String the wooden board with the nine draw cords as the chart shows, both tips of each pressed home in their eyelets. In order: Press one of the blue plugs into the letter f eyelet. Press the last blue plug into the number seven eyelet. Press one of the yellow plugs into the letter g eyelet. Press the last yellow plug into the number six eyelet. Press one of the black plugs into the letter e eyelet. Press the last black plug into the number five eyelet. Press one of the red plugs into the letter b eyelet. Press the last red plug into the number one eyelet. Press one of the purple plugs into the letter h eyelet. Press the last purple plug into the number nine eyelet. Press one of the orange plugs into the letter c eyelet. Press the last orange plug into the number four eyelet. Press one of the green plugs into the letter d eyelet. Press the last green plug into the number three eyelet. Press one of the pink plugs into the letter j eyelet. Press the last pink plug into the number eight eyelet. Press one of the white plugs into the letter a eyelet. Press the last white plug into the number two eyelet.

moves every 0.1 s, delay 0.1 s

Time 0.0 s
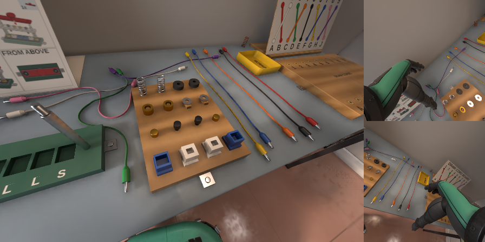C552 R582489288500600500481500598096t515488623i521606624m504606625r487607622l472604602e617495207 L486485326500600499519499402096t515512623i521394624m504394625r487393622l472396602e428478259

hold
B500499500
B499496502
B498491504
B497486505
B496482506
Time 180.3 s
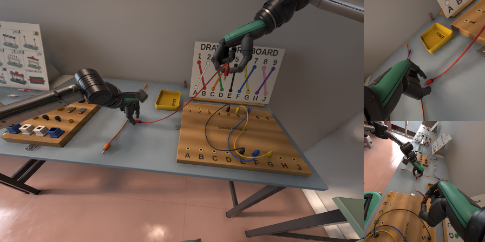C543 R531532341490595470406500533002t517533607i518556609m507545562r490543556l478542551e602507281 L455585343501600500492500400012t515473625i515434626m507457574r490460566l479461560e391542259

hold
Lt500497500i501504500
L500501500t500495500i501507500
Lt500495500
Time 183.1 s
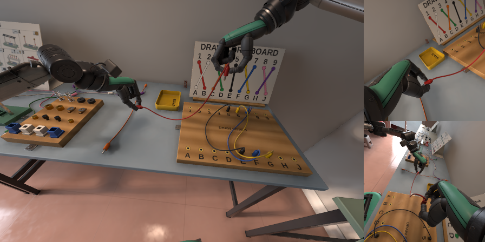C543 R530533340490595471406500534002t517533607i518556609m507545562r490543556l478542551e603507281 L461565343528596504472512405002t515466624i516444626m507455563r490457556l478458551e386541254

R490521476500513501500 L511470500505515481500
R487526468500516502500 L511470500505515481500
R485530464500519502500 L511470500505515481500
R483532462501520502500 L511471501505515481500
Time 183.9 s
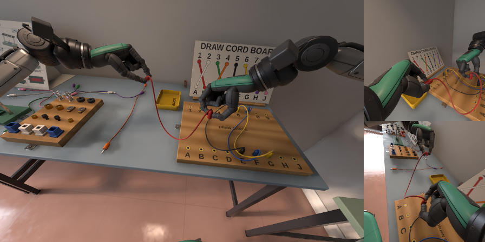C544 R519555315474594481432496573002t517533607i518556609m507545562r490543556l478542551e620520262 L472538343575566493450549429002t515466624i516444626m507455563r490457556l478458551e393551259

R498529486500509501500 L510479501503512486500
R503527496 L508484501503509489500
R506524502500501500500 L505490500502506493500
R506518504 L502495500
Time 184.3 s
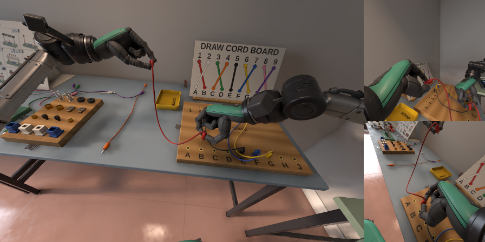C544 R517568308469594484443495582002t517533607i518556609m507545562r490543556l478542551e622526258 L477528343585549482450564441002t515466624i516444626m507455563r490457556l478458551e403555266

R505512502 L501498500500501499500
R503507501
hold
hold
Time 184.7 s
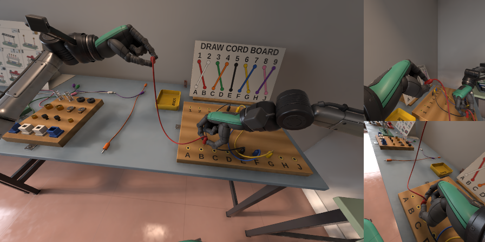C544 R519574309469594484443495582002t517533607i518556609m507545562r490543556l478542551e623529256 L478527343586547479451566443002t515466624i516444626m507455563r490457556l478458551e404555267

hold
hold
hold
Rt500504497i502489492
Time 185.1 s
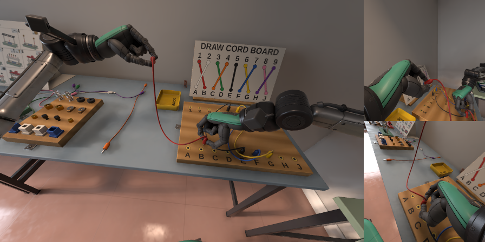C544 R519574310469594484443495582002t517533607i518556609m507545562r490543556l478542551e623529256 L478527343586547479451566443002t515466624i516444626m507455563r490457556l478458551e404555267

hold
hold
hold
Rt502503498
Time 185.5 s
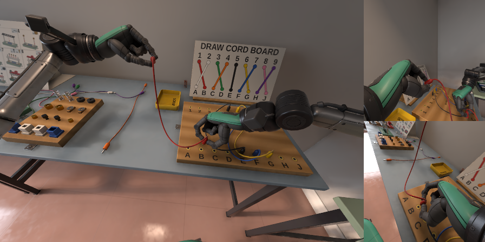C544 R519574310469594484443495582001t516534606i525555608m507545562r490543556l478542551e623529256 L478527343586547479451566443002t515466624i516444626m507455563r490457556l478458551e404555267

Rt502501499i495492495
Rt502498500i495494496
Rm500500501
Rt501500499
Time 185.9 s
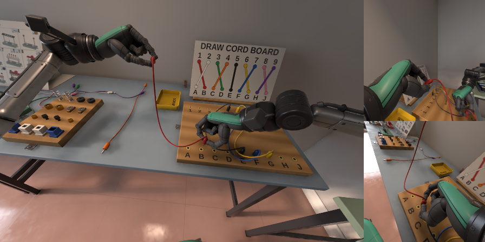C544 R519574310469594484443495582003t517532607i519556608m507545562r490543556l478542551e623529256 L478527343586547479451566443002t515466624i516444626m507455563r490457556l478458551e404555267

Ri501495497
hold
hold
hold
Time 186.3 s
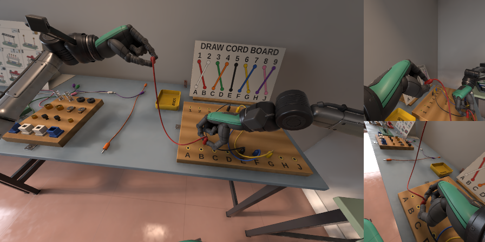C544 R519574310469594484443495582004t519531607i520555608m507545563r490543556l478542551e623529256 L478527343586547479451566443002t515466624i516444626m507455563r490457556l478458551e404555267

hold
hold
hold
hold
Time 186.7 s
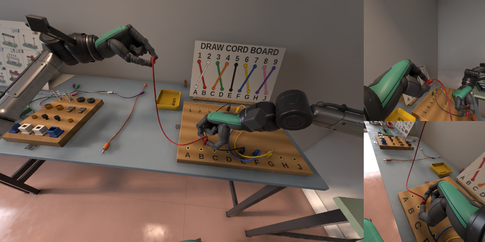C544 R519574310469594484443495582004t519531607i520555608m507545563r490543556l478542551e623529256 L478527343586547479451566443002t515466624i516444626m507455563r490457556l478458551e404555267

hold
hold
hold
hold
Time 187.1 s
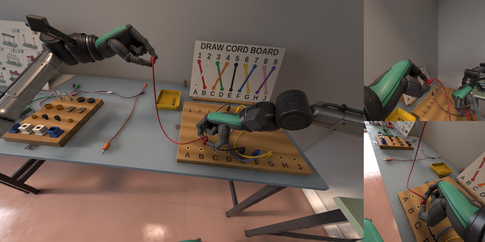C544 R519574310469594484443495582004t519531607i520555608m507545563r490543556l478542551e623529256 L478527343586547479451566443002t515466624i516444626m507455563r490457556l478458551e404555267

hold
hold
hold
hold
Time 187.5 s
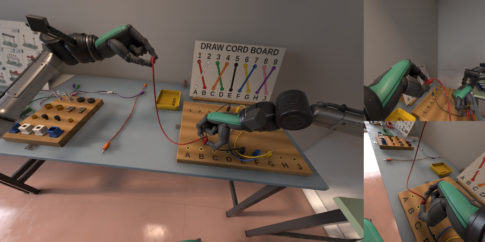C544 R519574310469594484443495582004t519531607i520555608m507545563r490543556l478542551e623529256 L478527343586547479451566443002t515466624i516444626m507455563r490457556l478458551e404555267

hold
hold
hold
hold
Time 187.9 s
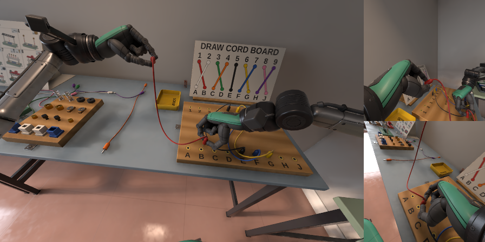C544 R519574310469594484443495582004t519531607i520555608m507545563r490543556l478542551e623529256 L478527343586547479451566443002t515466624i516444626m507455563r490457556l478458551e404555267

hold
R499501499500500499500 Lt503488497
R497502499t499503498i500495497
R496503499499500498500
R497503498499500498500
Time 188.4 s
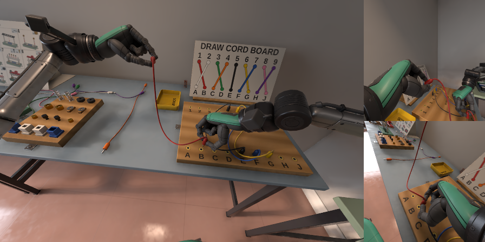C544 R518574309470594484443496582004t518531607i519555608m507545563r490543556l478542551e622528257 L478527343586547479451566443002t516466624i516444626m507455563r490457556l478458551e404555267

R498504499m500500499
R499504499500500499500
R500503499
R500503499
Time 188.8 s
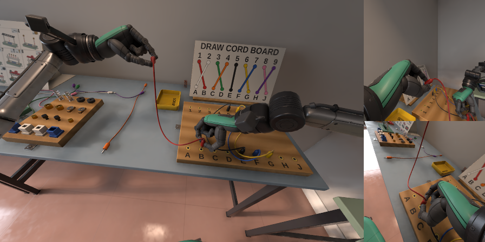C544 R517576309472595483443498582003t518532607i519555608m507545563r490543556l478542551e621526259 L478527343586547479451566443002t516466625i516444626m507455563r490457556l478458551e404555267

R500504500
R500505500
R500504500
R500502500
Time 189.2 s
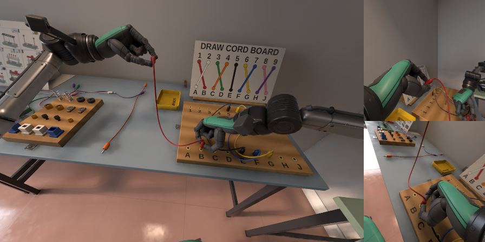C544 R517578309472595483443498582003t518532607i519555608m507545562r490543556l478542551e621526259 L478527343586547479451566443002t516466625i516444626m507455563r490457556l478458551e404555267

R500501500
hold
hold
R500502500t499503498i501493496m500500501
R500503499t500507496i502490494 Lt501488496
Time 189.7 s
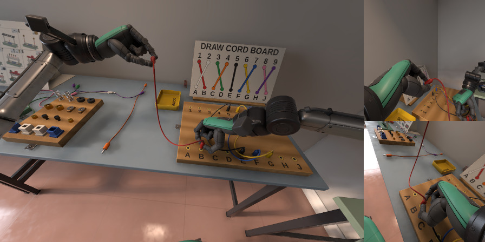C544 R517579309472595483443498582003t518532606i519555608m507545562r490543556l478542551e621526260 L478527343586547479451566443002t516466625i516444626m507455563r490457556l478458551e404555267

R500506499t500508495i502489493
R500508500t500510495i503487492
R500509500t500511493i502485490
R500510500t501513492i502483488
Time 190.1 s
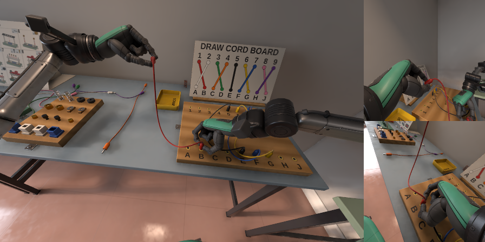C544 R517580309472595483443498582002t518533606i521556608m507545563r490543556l478542551e621527260 L478527343586547479451566443002t516466624i516444626m507455563r490457556l478458551e404555267

R500510500t501515491i504481487m500500499
R500508500t501517490i505480486
Rt501518489i504481487
hold
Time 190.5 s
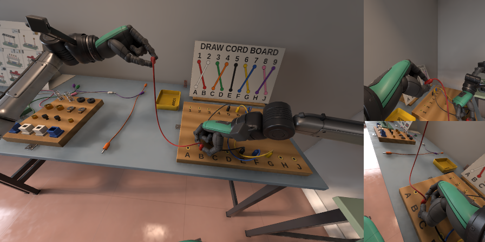C544 R517582309472595483443497582003t519533607i519556608m507545563r490543556l478542551e621527260 L478527343586547479451566443002t515466624i516444626m507455563r490457556l478458551e404555267

hold
hold
hold
hold
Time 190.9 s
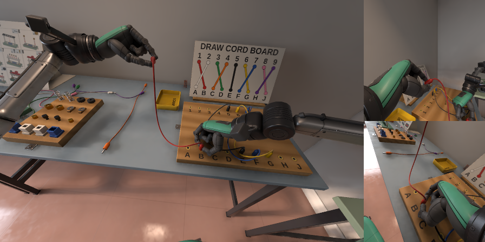C544 R517582309472595484443497582002t519533607i519556608m507545562r490543556l478542551e621527260 L478527343586547479451566443002t515466624i516444626m507455563r490457556l478458551e404555268

hold
hold
hold
hold
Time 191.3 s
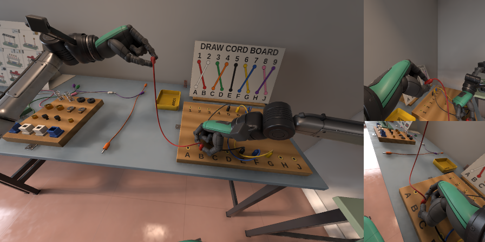C544 R517582309472595483443497582002t519533607i519556608m507545562r490543556l478542551e621527260 L478527343586547480451566443002t515466624i516444626m507455563r490457556l478458551e404555268

R499504500t501513493i503486491
R499503500t500504498i501495498
R500502500t500499500i500501500
R500501500t500498500
R500500500t500497500i500502500
R500498501t500497501i500503500
R502496502t499494501i499508500m500499502r500499502l500499501
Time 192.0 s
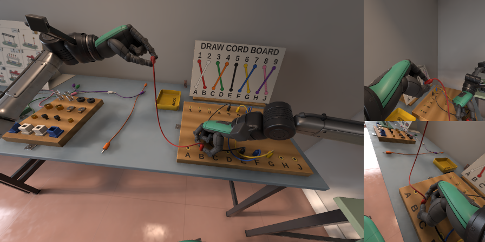C544 R518582309472595483443498582006t519530607i519557608m507545562r490543556l478542551e621527260 L478527343586547479451566443002t515466624i516444626m507455563r490457556l478458551e404555267

R505493503t499494500i499509500m500498507r500499504l501498503
R509487506t499497499m500498507l501498506
R511480508t499501499i499503500m500499507r500499506l500499503
R508472509502498500500m499500505r500500504l500500502
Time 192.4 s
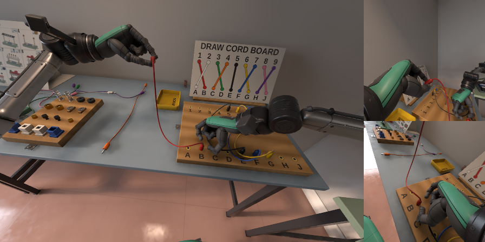C544 R520578311472595483443498582015t518525607i518567608m507543569r490542560l478540555e622528258 L478526343586547479451566443002t515466624i516444626m507455563r490457556l478458551e404555267

R501466509506496499500r500501503l500500502
R491462508511493497500m500501502r500500502
R481458507515490496500
R473457507518487496500l501500501e488474520
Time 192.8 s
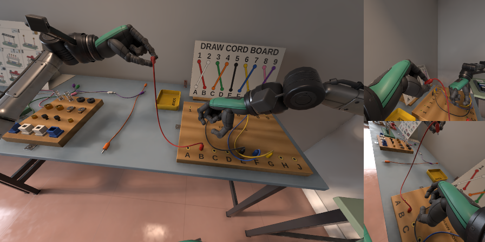C544 R519563315476597493436490576014t517526606i517567608m506543573r490541564l478540558e621525258 L478527343586547479451566443002t515466624i516444626m507455563r490457556l478458551e404555267

R470457506519486496500r500499501l501500501
R469457505520486496500 Lt500488496
R469456506521486496500r500500501l500499501
R469456506521486496500r500500501
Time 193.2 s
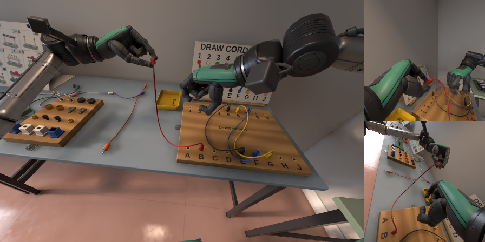C543 R506544319482597517421475556014t517527606i517567608m506544574r490540565l479540559e615513267 L478527343586547479451566443002t515466624i516444626m507455563r490457556l478458551e404555267

R469456506521486496500
R470457505521486496500
R471459506520486496500e481481511
R474464507518487497500
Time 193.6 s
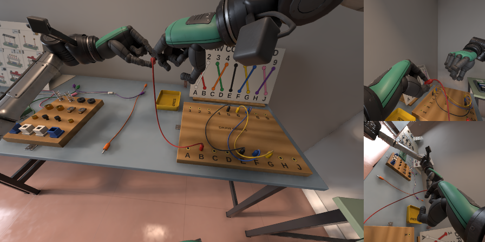C543 R493525322482588543410467528014t517527606i517567608m506544574r490540566l478539559e606500272 L478527343586547479451566443002t514466624i516444626m507455563r490457556l478458551e404555267

R478474509515490498500
R484488513510493499500
R490500516506496499500
R494509519
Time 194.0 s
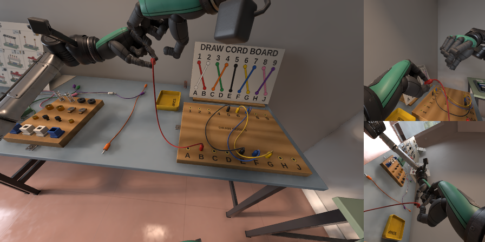C543 R484516328478580556406467510014t517527606i517567608m506544574r490540566l478539559e599495276 L478527343586547479451566443002t514466624i516444626m507455563r490457556l478458551e404555267

R496513521
R498513517
R499509512
R500505506
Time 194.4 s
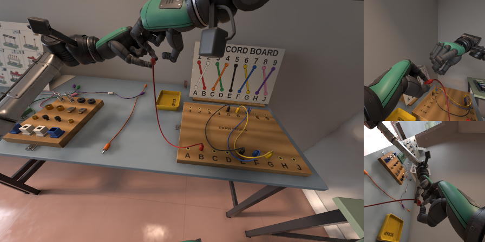C543 R482521335478579557406467509014t517527606i517567608m506544574r490540566l478539559e596496280 L478527343586547479451565443002t514466624i516444626m507455563r490457556l478458551e404555267

R500501502 Lt503488497
hold
hold
hold
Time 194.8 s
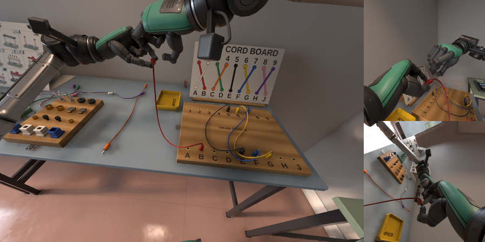C543 R482522337477579557406467509014t517527606i517567608m506544574r490540566l478539559e596496280 L478527343586547479451566443002t515466625i516444626m507455563r490457556l478458551e404555267

hold
hold
R498501501
R497503503500501500500
R495506505500502501500
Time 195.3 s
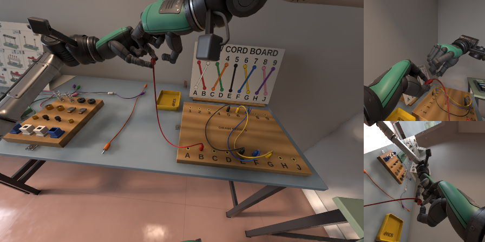C543 R482522337478579557406467509014t517527606i517567608m506544574r490540566l478539559e595496281 L478527343586547479451566443002t515466625i516444626m507455563r490457556l478458551e404555267

R493507506500503502500
R493507506500504502500
R495506506500504504500
R497505505500505507500
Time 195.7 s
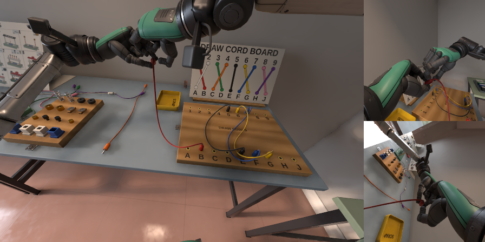C543 R479525340478579558408464514014t517527606i517567608m506544574r490540566l478539559e593495282 L478527343586547479451566443002t515466625i516444626m507455563r490457556l478458551e404555267

R498505504499506508500
R499504502499505507500
R499502502500504505500
hold
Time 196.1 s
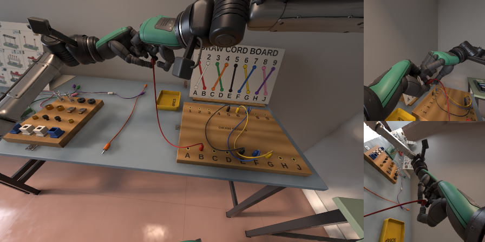C543 R478527342475577558413455521014t517527606i517567608m506544574r490540566l478539559e593497284 L478527343586547479451565443002t515466625i516444626m507455563r490457556l478458551e404555267

hold
R500499499500500500500
Rt500503500i500497500
R500500500t500505500i501495500
Ri501495500
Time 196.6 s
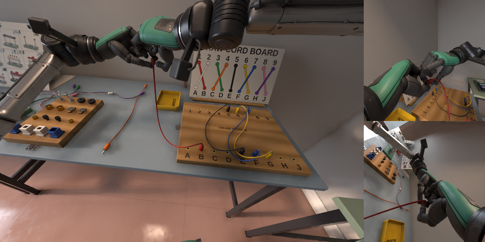C543 R478527342474577559414454522012t517528606i517566608m506544574r490540566l478539559e593498284 L478527343586547479451566443002t515466625i516444626m507455563r490457556l478458551e404555267

Ri501495500
Rt500502500i500495500
Rt500497500i500495500
Rt500496500i501495500
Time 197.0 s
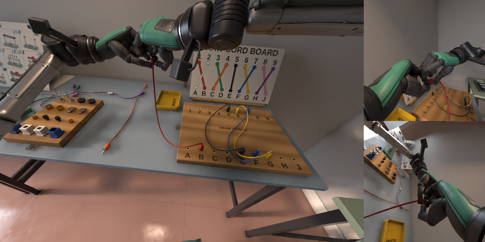C543 R478528342474577559414454522005t517531606i518559608m506544574r490540566l478539559e593498284 L478527343586547479451565443002t515466625i516444626m507455563r490457556l478458551e404555267

Ri501495500
Ri501494499
Rt500502499i500498498l501500500
Rt500506498i500497497m500500498r500500498l501500498
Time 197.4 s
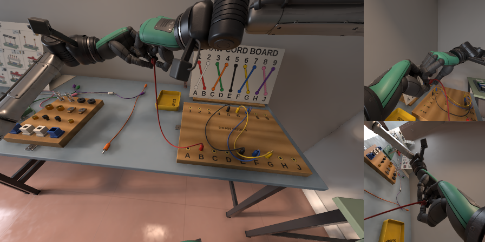C543 R478527342474577559414454522006t517528606i519554609m507544574r490540566l478539559e593498284 L478527343586547479451565443002t515466625i516444626m507455563r490457556l478458551e404555267

Rt501509497i501494495m500500497r500500497
Rt501508497i502492495m500500497r500500497l501500497
Rt501507497i502489494m500500497r500500497
Rm500500497r500500497l501501497
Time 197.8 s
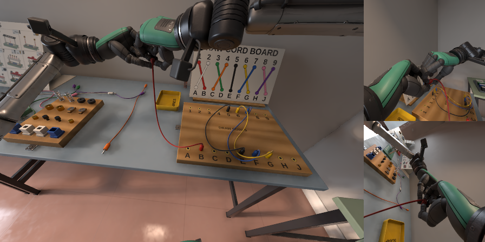C543 R478528342474577559414454522002t518533606i519556608m507544571r490540563l479539557e593498284 L478527343586547479451565443002t515466625i516444626m507455563r490457556l478458551e404555267

Rm500500497r500500497
Rm500500497r500500497l500500498
Rm500500497r500501497l500500498
Lt501490497i501508497
Rm500500497r500501498l500501498 Lt500497499i500503499
Lt500501500i500499500
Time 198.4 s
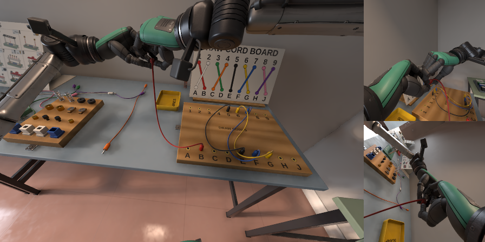C543 R478527342474577559414454522002t518533606i521556609m507544565r490541558l479540553e593498284 L478527343586547479451566443003t515467625i516444626m507455562r490457556l478458551e404555267

Lt500501500i500498500
Rm500501499r500501499l500501499 Lt501501500i500498500
Lt501502500i500497500
Lt500504500i499493500m500500502r500501502l500501501
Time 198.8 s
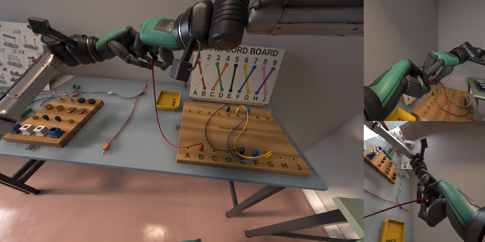C543 R478528342474577559414454522002t518533606i521556609m507545563r490542557l478541551e593498284 L478527343586547479451566443006t515470625i516442626m507455562r490457556l478458551e404555267

Rr499501499 Lt500505499i499492500
Lt500502499m500501505r500502506l501502505
Lt500499500m499502508r500501504l501501504
Lm499501505l501501506
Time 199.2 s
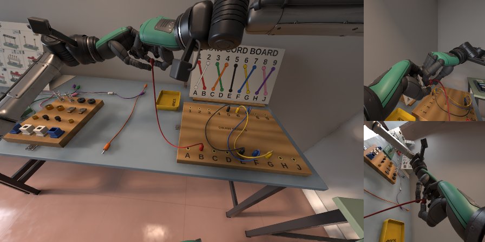C543 R478528342474577559414454522002t518533606i521556609m507545563r490542556l478542551e593498284 L478527343586547479451566443014t515474624i515434626m507456567r490459560l478460554e404555267

Lt500499500m500499504r500500502
Lm500500502l501501503
L500500500m500500503r500500502
L500501502r500500502l500500501
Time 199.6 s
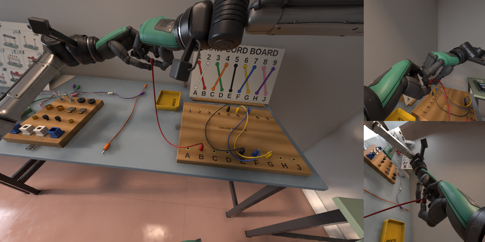C543 R478528342474577559414454522002t518533606i521556609m507545563r490542556l478542551e593498284 L478527343586547479451566443012t515472625i515434626m506456572r490460563l479461559e404555267

L499505507m500500502r500500502
L498509513r500500502
L494510518
L491508519
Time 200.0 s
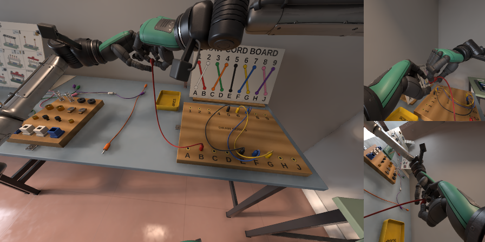C543 R478528342474577559414454522002t518533606i521556609m507545563r490542556l478542551e593498284 L477530347586547479451565443012t515472624i515434626m506457574r490460565l478461560e407555269

L489504515
L489500509
hold
L498499500
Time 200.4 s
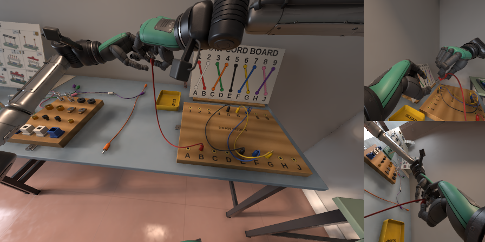C543 R478528342474577559414454522002t518533606i521556609m507545563r490542556l478542551e593498284 L472531353586547479451566443012t515472624i515434626m506457574r490460566l478461560e410552272

hold
hold
L495497501
R501500500 L489494503
R504503502497501501500 L484492503501500502500e496487502
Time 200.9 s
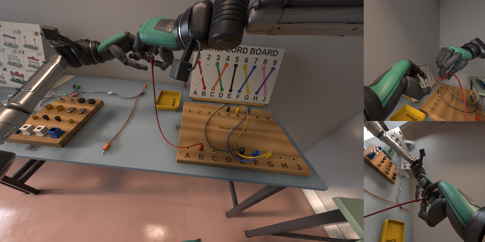C543 R478528342474577559414454522002t518533606i521556609m507545563r490542556l478542551e593498284 L471531353586547479451565443012t515472624i515434626m506457574r490460566l478461560e410551272

R507508505494503501500t501506497r500501500 L482493502503500505500
R513514510489506501500 L483497501505501508500
R518519514484508502500 L488502499507502512500
R523524518480510503500e505510502 L493506497509502514500
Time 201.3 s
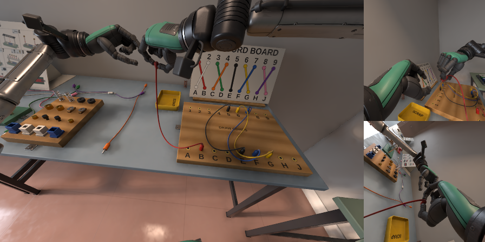C543 R481531344476582553416456530002t519533606i521556609m507545563r490543556l478542551e594499284 L464529354583553481446564446012t515472624i515434626m506457574r490460566l478461560e409545273

R525527520479511503500 L496509495509501515500
R526529521478511503500 L497511495509501516500
R526529521478511503500 L496510494510502516500
R526529521478511503500 L496510494510502516500
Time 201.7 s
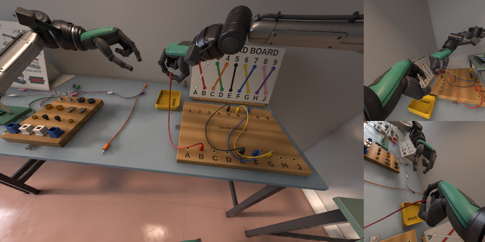C544 R492543352478593528424466556002t519533607i521556609m507545563r490543556l478542551e596503285 L461533353568572488431557455012t515472624i515434626m506457574r490460566l478461560e407542273

R526529520478511503500 L497510495509502516500
R526529519479510503500 L497510495509502516500
R524529519481510503500 L498511494509502516500
R521529516485508502500 L498510494509501515500e489495493
